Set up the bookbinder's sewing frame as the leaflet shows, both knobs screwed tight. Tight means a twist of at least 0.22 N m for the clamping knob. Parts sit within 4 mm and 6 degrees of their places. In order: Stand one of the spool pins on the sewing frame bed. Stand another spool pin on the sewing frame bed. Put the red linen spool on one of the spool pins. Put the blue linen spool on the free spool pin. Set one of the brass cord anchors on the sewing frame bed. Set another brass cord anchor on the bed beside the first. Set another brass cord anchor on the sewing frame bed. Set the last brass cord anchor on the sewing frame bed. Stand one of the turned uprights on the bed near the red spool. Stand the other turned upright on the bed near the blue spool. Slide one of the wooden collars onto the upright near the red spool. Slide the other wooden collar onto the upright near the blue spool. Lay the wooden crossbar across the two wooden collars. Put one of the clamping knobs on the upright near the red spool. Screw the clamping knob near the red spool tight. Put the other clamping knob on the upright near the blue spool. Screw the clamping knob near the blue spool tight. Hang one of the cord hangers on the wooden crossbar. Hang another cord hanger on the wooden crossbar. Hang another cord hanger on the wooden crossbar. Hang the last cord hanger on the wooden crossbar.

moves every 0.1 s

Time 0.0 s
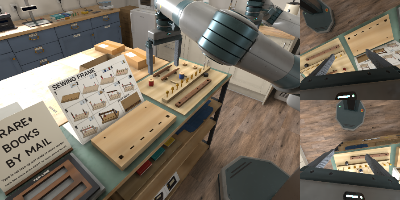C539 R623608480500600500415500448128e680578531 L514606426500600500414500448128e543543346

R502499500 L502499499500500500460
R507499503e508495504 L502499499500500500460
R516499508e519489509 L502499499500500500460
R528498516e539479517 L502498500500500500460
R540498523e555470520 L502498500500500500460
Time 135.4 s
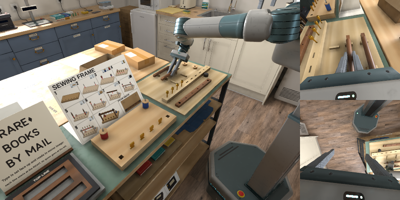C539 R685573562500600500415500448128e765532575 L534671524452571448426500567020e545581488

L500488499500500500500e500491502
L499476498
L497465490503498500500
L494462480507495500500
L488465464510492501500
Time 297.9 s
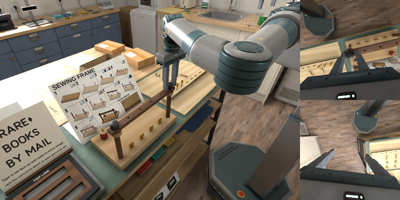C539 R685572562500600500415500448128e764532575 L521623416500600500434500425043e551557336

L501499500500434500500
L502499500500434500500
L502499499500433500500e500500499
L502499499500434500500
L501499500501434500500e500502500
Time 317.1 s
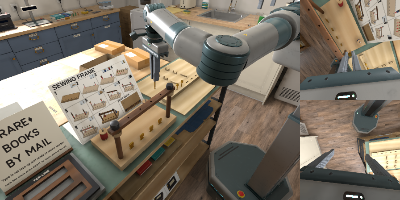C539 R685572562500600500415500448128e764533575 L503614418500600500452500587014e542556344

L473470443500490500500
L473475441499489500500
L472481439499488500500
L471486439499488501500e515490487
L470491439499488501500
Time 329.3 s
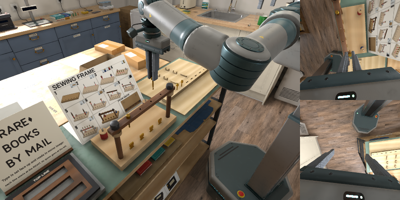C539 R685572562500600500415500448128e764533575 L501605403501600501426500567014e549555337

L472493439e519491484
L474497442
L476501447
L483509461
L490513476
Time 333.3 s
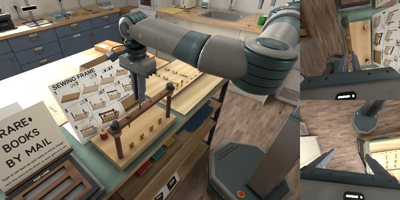C539 R685572562500600500415500448128e764532575 L489614380500600501426500567014e558553330

L502513500e500504500
L501516499e501506499
L501517500
L501517500
L502514500
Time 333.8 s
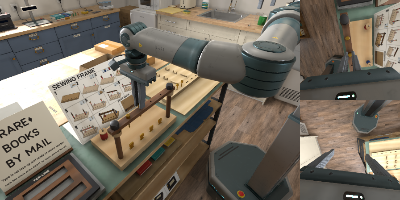C539 R685572562500600500415500448128e764532575 L489621380500600501426500567014e558555330

L502510500500500501518
L502505500
hold
hold
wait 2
L501488499
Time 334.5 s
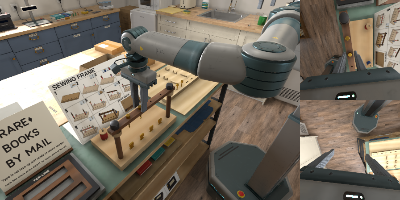C539 R685572562500600500415500448128e764533575 L489624381500600501426499567032e558555330

L503477502
L510470515
L519471531e491499507
L527481546e488502509
L531491554
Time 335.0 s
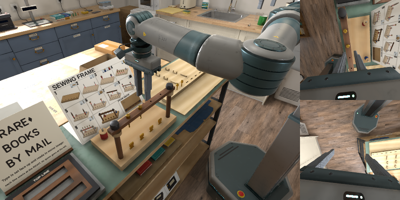C539 R685572562500600500415500448128e764533575 L494614389499600501426499567032e557554331

L533499559
L534502560500500499500
L534503560
L535505560e471505527
L535509560
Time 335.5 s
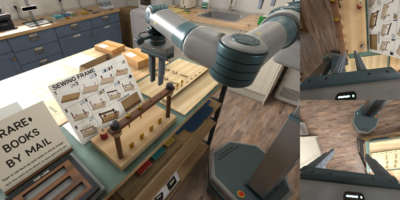C539 R685573562500600500415500448128e764532575 L507615415499600500425500567032e547554339

L534515559
L532521557
L531526556
L530531553
L529534552
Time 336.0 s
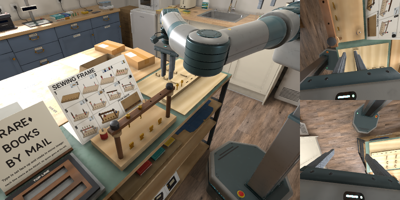C539 R685573562500600500415500448128e764532575 L521624440500600500425500567032e534556356

L529538549
L528540549
L528541547
L528541547
L527539544500500500500
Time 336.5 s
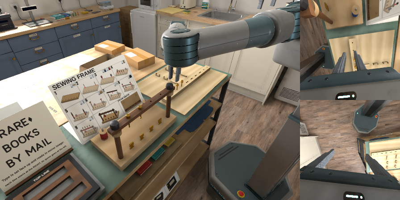C539 R685573562500600500415500448128e764532575 L533642461500600500425500567032e522562377

L525536541
L520528533
L515520524e493511533
L509510513
L505504505
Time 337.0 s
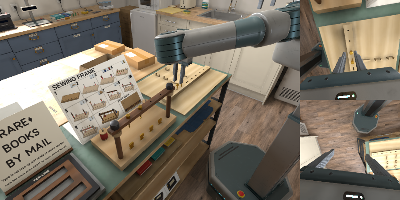C539 R685573562500600500415500448128e764532575 L541654474500600499425501567032e517568395

hold
hold
hold
hold
hold
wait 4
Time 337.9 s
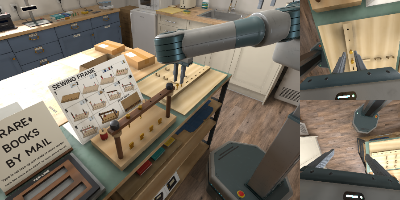C539 R685573562500600500415500448128e764532575 L541654475500600500425500567032e517568395

L499506500
L497512501
L498516501
L499515500
L500510499501501500500
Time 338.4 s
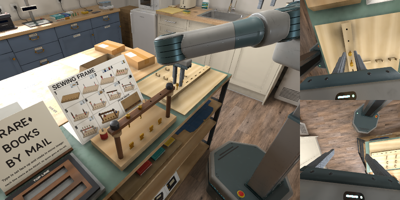C539 R685573562500600500415500448128e764532575 L540660475500600500425500567032e517570396

hold
hold
L501499499500500500468
hold
hold
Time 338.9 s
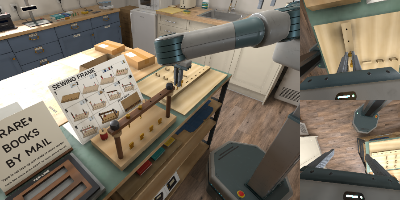C539 R685573562500600500415500448128e764532575 L540660475500600500426500567014e518571396

hold
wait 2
L501488499
L500476499
L499461496
L497452490
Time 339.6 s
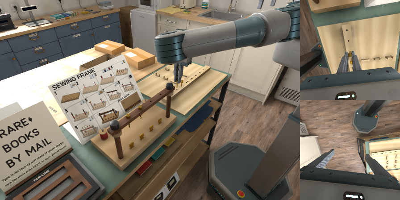C539 R685573562500600500415500448128e764532575 L540652475500600500426500567014e518568394

L492448478
L486447467
L481450459
L479452454
L478454453
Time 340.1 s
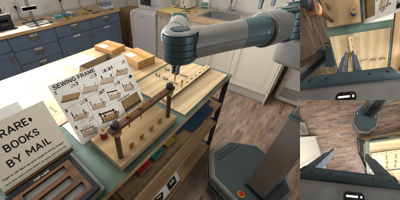C539 R685572562500600500415500448128e764532575 L532630460500600501426500567014e522560377

L478454453
L479455452e522492457
L480455451e523496458
L479456450e524499463
L478457451e522500468
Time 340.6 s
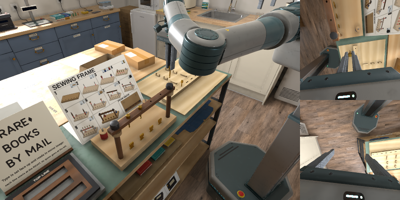C539 R685573562500600500415500448128e764533575 L522611439501600501426500567014e533556356

L476461449
L475465447
L473476444
L473487441e529495469
L472498438e533484468
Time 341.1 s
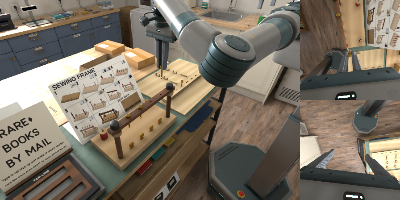C539 R685572562500600500415500448128e764533575 L511600415501600501426500567014e544556342

L472504438499499501500
L473509441
L476513448
L483517463
L490519478
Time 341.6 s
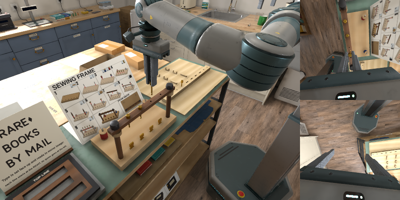C539 R685572562500600500415500448128e764533575 L500605394501600500425500567014e556551332

L496513490
hold
hold
L502499500
hold
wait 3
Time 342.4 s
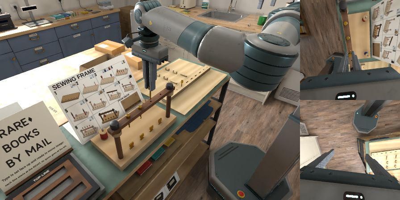C539 R685572562500600500415500448128e764533575 L499608392500600500425500567014e557551331

hold
L503502500
L503505500500500499500
L503505499
hold
hold
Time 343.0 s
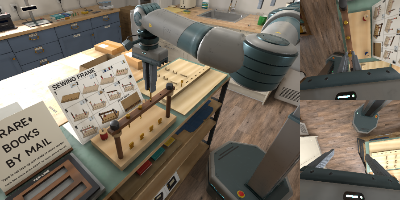C539 R685572562500600500415500448128e764533575 L499610392501600500425501567014e557551331

hold
L502498500
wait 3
L501499500
L501500500
L501501499
L502501499
L502501499
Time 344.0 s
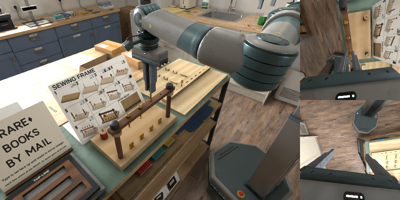C539 R685572562500600500415500448128e764533575 L499611392501600500425501567014e557551331

L502502500
L501502500
L501503500
L501503499
L502503499
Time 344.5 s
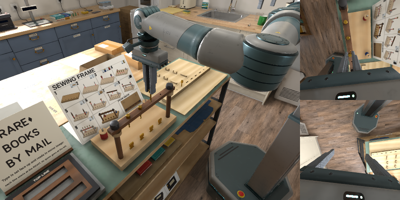C539 R685572562500600500415500448128e764533575 L499612392501600500425501567014e557551331

hold
hold
hold
L501503500
L501508500
L501514500e498506501
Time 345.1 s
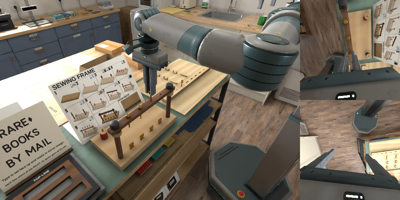C539 R685572562500600500415500448128e764533575 L499614392501600500425501567014e557551331

L502518500e500504500
L502519500e500503500
L502518500e500501500
L501513500e499503500
L501510500500500500518e498503501
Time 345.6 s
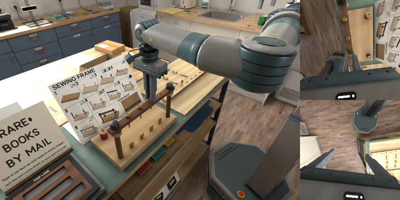C539 R685572562500600500415500448128e764533575 L499622392501600500425501567014e557553331

Le498502501
L502502499
hold
hold
hold
L501488500
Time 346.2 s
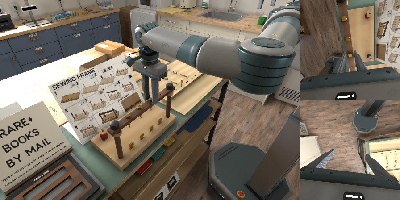C539 R685573562500600500415500448128e764532575 L499624392502600500425501567032e557553331

L502478502
L509471514
L517472529
L525481544
L529491553e477503519
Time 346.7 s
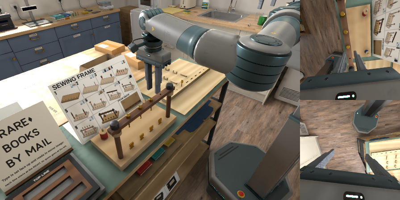C539 R685572562500600500415500448128e764532575 L502615398501600500425501567032e555552333

L531500557
L533505558501500500500
L533509557
L532513556
L531518555
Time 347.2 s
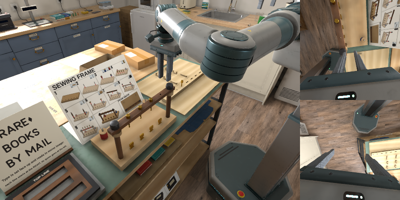C539 R685572562500600500415500448128e764533575 L517617425501600500425501567032e543553344

L531522555
L530526554
L529530552
L529532551
L528534550
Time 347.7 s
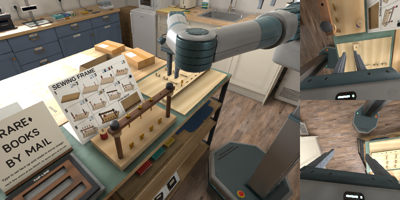C539 R685573562500600500415500448128e764533575 L529629448501600500425501567032e529557363

L528534550e472516557
L528534550
L528533550501501501500
L528533548
L527532545
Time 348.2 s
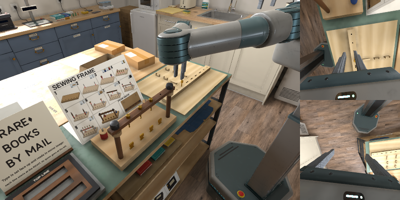C539 R685573562500600500415500448128e764533575 L541644470500600500426501567032e519565389

L524530541
L520524533
L514516524
L508508513
L504503505
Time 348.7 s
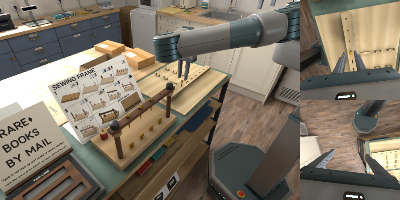C539 R685573562500600500415500448128e764533575 L549654484500600500426500567032e516573406

hold
hold
hold
hold
hold
hold
L500499499
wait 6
L501506500
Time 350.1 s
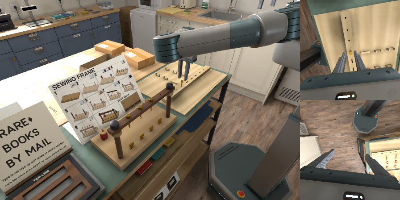C539 R685573562500600500415500448128e764533575 L549654484500600500426500567032e516573406

L500513501
L501517502500499501500
L501515502
L501510501
L500504500500500500500
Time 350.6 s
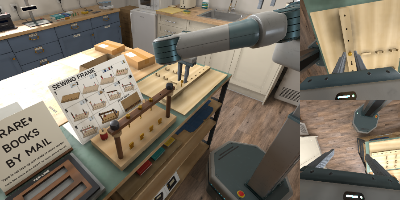C539 R685573562500600500415500448128e764533575 L549660485500600500425500567032e517576408

hold
L501499499500500500468
L501499499
hold
hold
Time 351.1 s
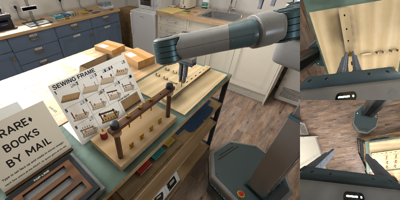C539 R685573562500600500415500448128e764533575 L549660485500600500425500567014e517576408

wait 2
L501488499
L500476498
L499462496e498483495
L497454491e498477489
L491451479
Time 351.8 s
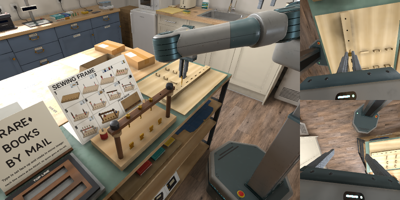C539 R685573562500600500415500448128e764532575 L548650484500600500425499567014e516571405

L485451467
L481454457
L479457451
L479459449
L479459449
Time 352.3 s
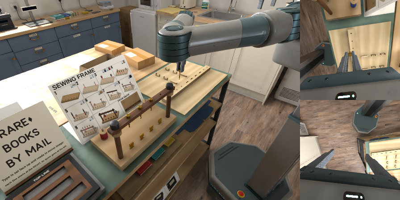C539 R685572562500600500415500448128e764533575 L541632469500600501425499567014e520561383

L479459450
L478459450
L478460450
L478461450
L478462449499500500500
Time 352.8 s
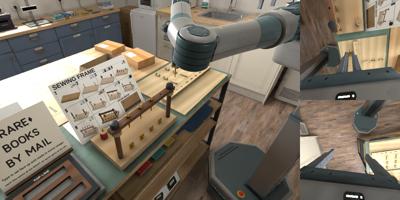C539 R685573562500600500415500448128e764533575 L530613445500600501425499567014e531556360

L478464448
L477468446e526501466
L475473444499500500500e527504467
L474483442e531498466
L474493441e535486465
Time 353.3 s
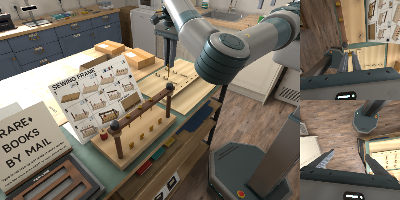C539 R685572562500600500415500448128e764533575 L519600422501600500426500567014e543555343

L477505445e535481468
L480514453
L487520469
L493522484
L498515494
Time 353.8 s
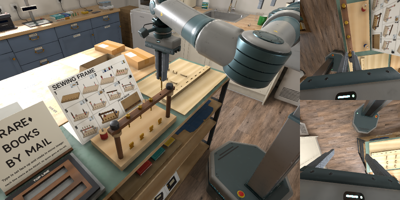C539 R685572562500600500415500448128e764533575 L511606404501600500426501567014e555550333

hold
L502501499
hold
hold
hold
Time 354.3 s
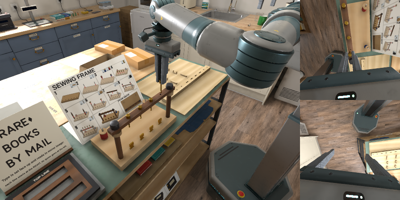C539 R685572562500600500415500448128e764533575 L510608404500600500425500567014e556550332

hold
hold
L502499500
hold
L502498500
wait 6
L501502501501500501500
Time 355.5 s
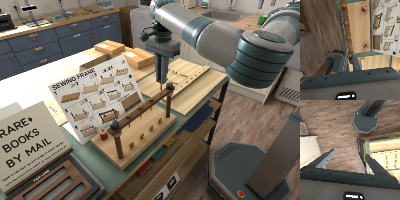C539 R685572562500600500415500448128e764533575 L511608404500600500425500567014e556550332

L501504501
hold
L501501500
L501499500501500500500
L501499500
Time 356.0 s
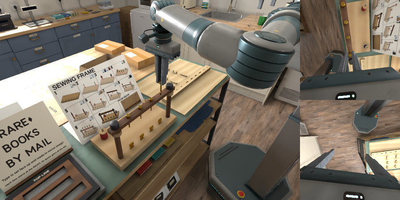C539 R685572562500600500415500448128e764533575 L510610404500600501425499567014e556550332

hold
hold
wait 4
L501500500
L501501500
L501502500
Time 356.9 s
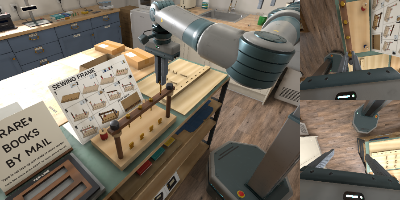C539 R685572562500600500415500448128e764533575 L510610405500600501425499567014e556550332

hold
L501501500
L502502499
L502503499
L502503499
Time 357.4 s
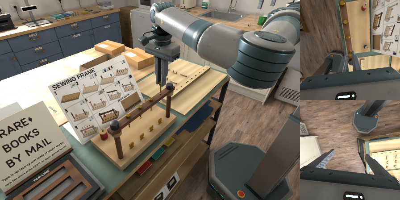C539 R685572562500600500415500448128e764533575 L510612404500600501425499567014e556550332

L502503500
L501503500
hold
hold
hold
L502503500
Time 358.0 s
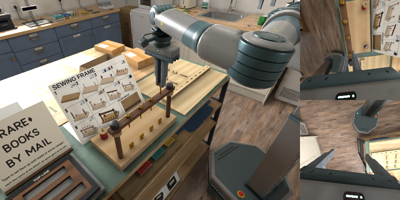C539 R685572562500600500415500448128e764533575 L510613404500600501425499567014e556550332

L502508500
L502514500
L502517499
L501518499
L501517499e499503501
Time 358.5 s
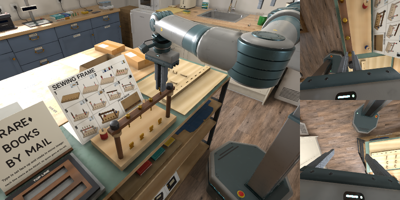C539 R685572562500600500415500448128e764533575 L510619404500600501426499567014e556550332

L501514500e499505500
L502511500500500501518
hold
hold
hold
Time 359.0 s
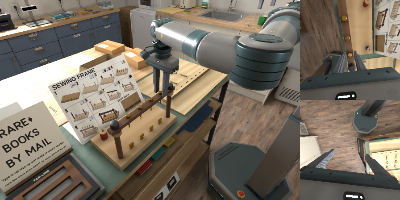C539 R685573562500600500415500448128e764532575 L510624405499600501425499567032e556551332

hold
hold
L502488500
L503477502500500500503
L508470516
L514471532500500500503
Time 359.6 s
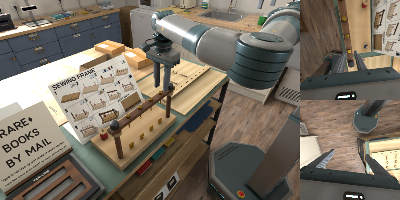C539 R685572562500600500415500448128e764532575 L511617407499600501425498567038e556551332

L521480549
L525491558499500499504e461507535
L528501563e457508543
L528505564500500499503e456511549
L528508564
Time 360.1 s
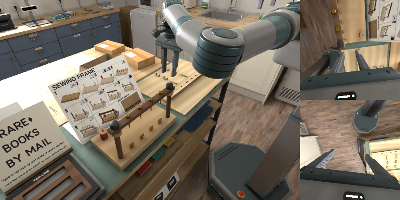C539 R685573562500600500415500448128e764533575 L521614430500600500425500567045e540553347

L528509563501500500504
L528510563
L528512563500500500503
L528513564
L527514564500501499504
